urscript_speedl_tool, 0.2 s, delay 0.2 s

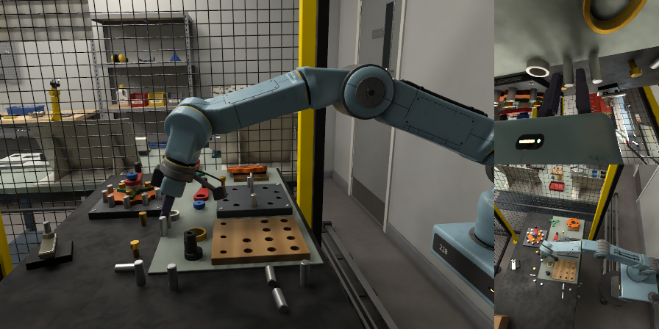R -172 286 662, -34 94 -2, 6 0 -100, 23. Base. Camera 318, -1 27 96, 100 3 0

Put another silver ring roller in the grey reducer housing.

speedl(in_tool([0.002, -0.011, -0.001, 0.00, 0.00, 0.00]), a=5)
rq_move(192)
set_base([0.000, 0.000, 0.00])
